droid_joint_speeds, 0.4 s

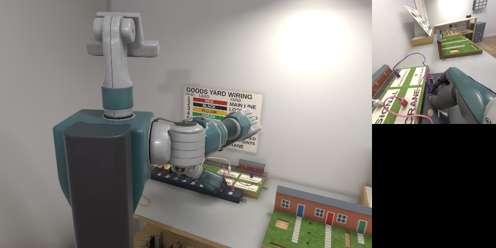R joints 87 36 -129 99 -124 103 39, 506 -314 49, 56 -46 -68, -63 -78 1, 0, tips 17 35 124, 16 56 125, 7 45 62, -10 43 56, -22 42 51. Torso joints 728. Camera -616 -199 675, 95 4 -30, 5 -100 2

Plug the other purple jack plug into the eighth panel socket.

[-0.01, 0.00, 0.00, -0.02, 0.00, -0.01, -0.01, 1.00, -0.001, -0.012, 0.006, -0.002, 0.013, 0.006, 0.000, 0.000, 0.000, 0.000, 0.000, 0.000, 0.000, 0.000, 0.000, 0.000]
